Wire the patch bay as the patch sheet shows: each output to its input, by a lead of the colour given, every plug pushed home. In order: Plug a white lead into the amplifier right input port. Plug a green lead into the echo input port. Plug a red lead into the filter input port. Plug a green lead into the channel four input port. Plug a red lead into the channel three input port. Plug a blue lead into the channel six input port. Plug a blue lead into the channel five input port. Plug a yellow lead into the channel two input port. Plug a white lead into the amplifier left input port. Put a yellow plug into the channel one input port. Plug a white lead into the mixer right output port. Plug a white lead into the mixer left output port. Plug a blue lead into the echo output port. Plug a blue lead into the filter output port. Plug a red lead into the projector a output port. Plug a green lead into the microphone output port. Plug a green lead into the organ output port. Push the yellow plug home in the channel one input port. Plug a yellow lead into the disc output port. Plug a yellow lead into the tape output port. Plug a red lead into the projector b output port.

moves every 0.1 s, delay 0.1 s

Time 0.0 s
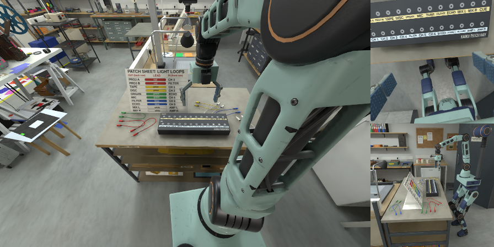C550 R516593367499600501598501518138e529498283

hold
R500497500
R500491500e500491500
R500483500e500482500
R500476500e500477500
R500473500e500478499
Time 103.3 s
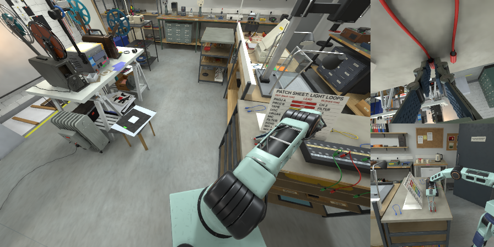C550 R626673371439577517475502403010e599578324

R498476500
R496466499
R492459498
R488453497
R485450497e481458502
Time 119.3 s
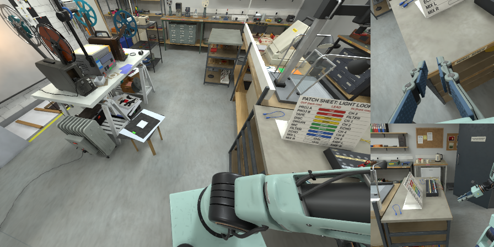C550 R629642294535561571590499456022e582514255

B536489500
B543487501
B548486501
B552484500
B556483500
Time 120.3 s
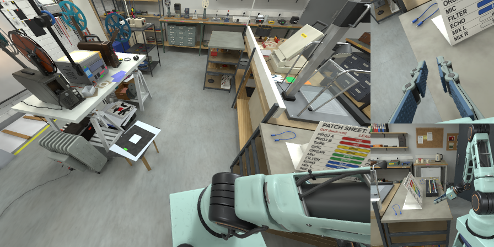C550 R629642294535561571590499456022e582514257

B569478501
B567479501
B565480500
B563481500
B560481500
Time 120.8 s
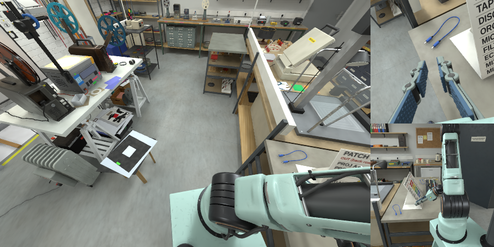C550 R629642294535561571590499456022e582514257

B556482500
B552484500
B547486501
B541487500
B533489500
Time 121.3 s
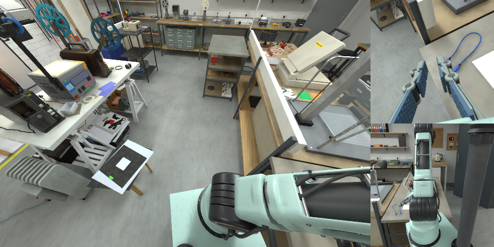C550 R629642294535561571590499456022e582514255

B527491500
B521494500
B514496500
hold
hold
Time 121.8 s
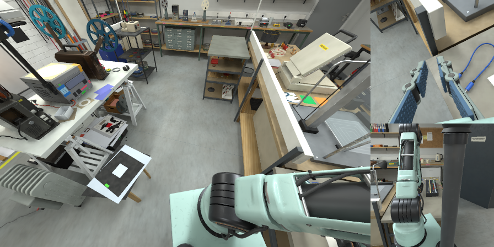C550 R629642294535561571590499456022e581514253

hold
hold
hold
R501498500498494500518
R503494501496487499500
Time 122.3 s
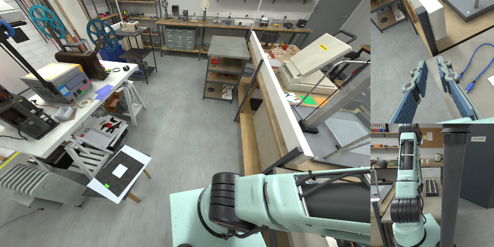C550 R628642294535561571590499457022e581514253

R507489501491478499500
R510485501486471500500
R515483500479470503500
R519484500473475507500
R523492500470488512500
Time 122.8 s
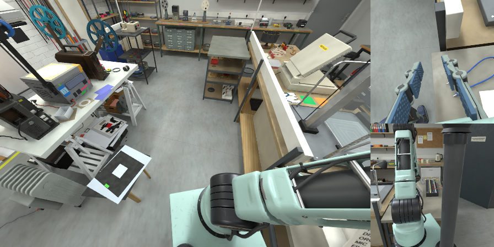C550 R634635294502579561600497502040e578511266

R525502500468502516500
R522514500470515519500
R517522501473524519500
R511525501476529519500
R508523501477531518500
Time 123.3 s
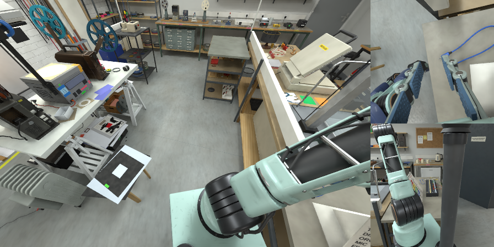C550 R644640294476596517594527478040e591524288

R506521500478532516500
R505520500477532515500
R505519500476532514500
R504518500476531512500
R503518499476531511500
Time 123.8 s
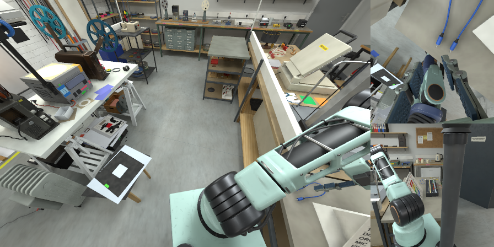C550 R648650294453588497554526420040e605550300

R502519500477529511500
R502522500483521509500
R502525499489513506500
R501521500495507503500
R500514500
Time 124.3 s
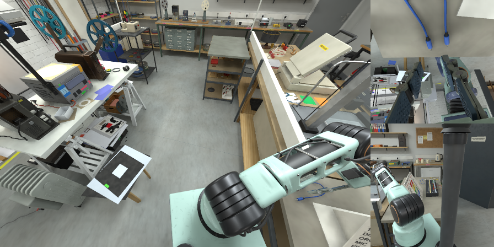C550 R649662294437577491515501401040e613575298

R500506500
R500502500
hold
hold
R497507500500500500487
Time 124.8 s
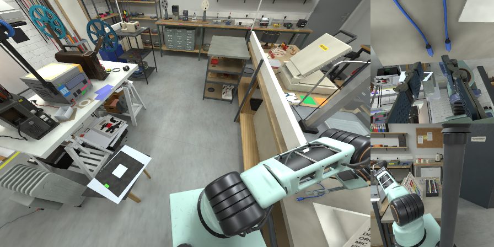C550 R649664294437577492514502401040e613575297

R495515500
R495517500
R496515500
R498513500
R499511500
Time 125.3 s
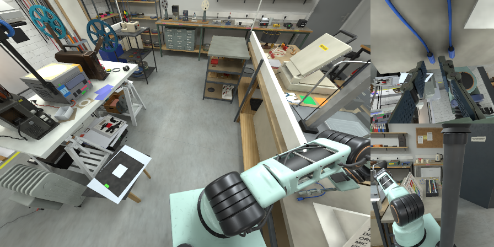C550 R647672294436577492514502401026e614579298

R499506500
R500502500
hold
hold
R500500500500500500473
hold
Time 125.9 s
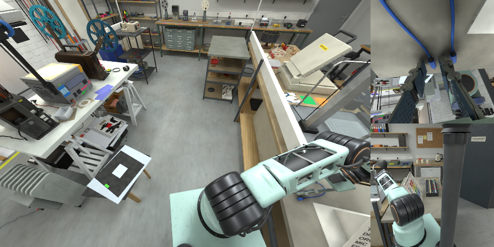C550 R647674294436577492514502401027e614580298

hold
hold
hold
hold
hold
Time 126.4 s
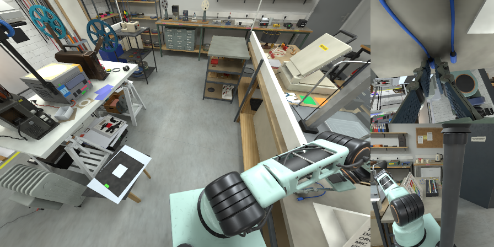C550 R647674294436577492514502401011e614580298

hold
R500497500
R500493500
R500488500500500499500
R498482499e494483508
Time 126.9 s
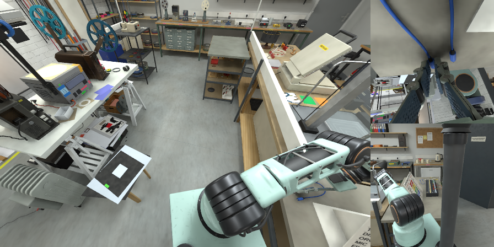C550 R647672294437577492514502401010e613577299

R496474498500500497500
R493467497501500495500
R490459495501500493500
R487453492501500492500
R484450490501500490500
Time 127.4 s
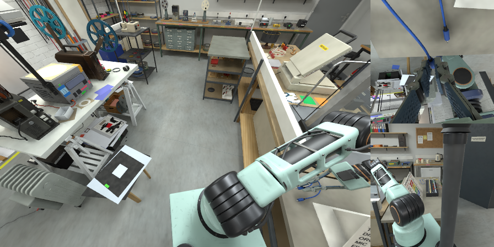C550 R644655292444583494514502401010e604552304

R482448489501500488500
R480445488501499486500
R479444488501499485500
R478446488501500486500
R479448488501500487500
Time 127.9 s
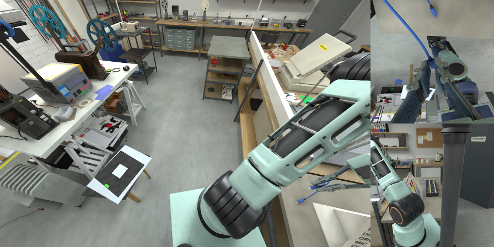C550 R633626286468595497515501401010e575516300

R481450488501500488500
R483451490501500489500
R486453491501500491500
R489458493501500493500
R493464496500500495500
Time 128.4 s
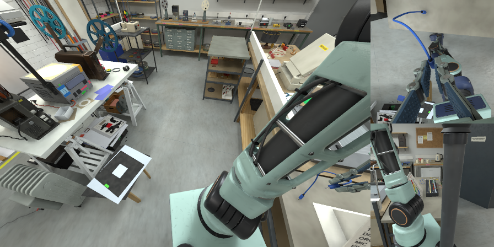C550 R624600280490599500515501401010e547499280

R495468498500500497500
R497474499
R500478500500500500500
R501484500
R500488500
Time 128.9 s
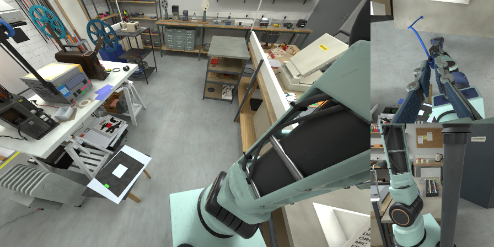C550 R622585279494600500515501401010e540497272

R499492500
R500495501
hold
hold
hold
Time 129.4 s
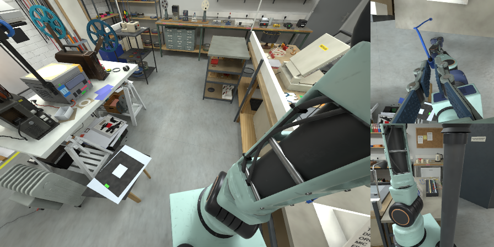C550 R622582279494600500515501401010e540497271

hold
B499500500
B495501500
B489504500
B482506500
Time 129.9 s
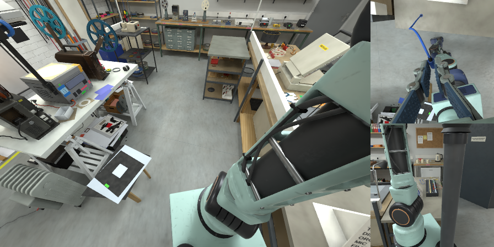C550 R622582279494600500515501401010e540497270

B474508500
B467510500
B460512500
B455514500
B450516500
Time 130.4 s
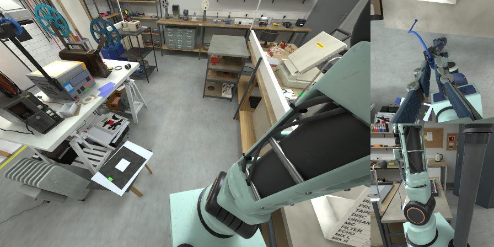C550 R622582279494600500515501401010e540497268

B445517500
B440518500
B437519500
B435520500
B433521500
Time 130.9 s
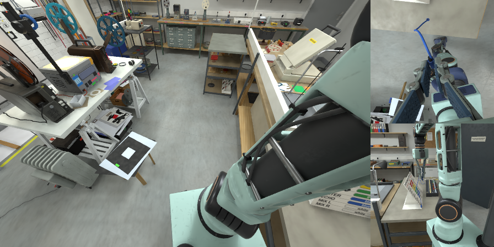C550 R622582279494600500515501401010e540497267

B432521500
B432521500
B432521500
B434521500
B435521500
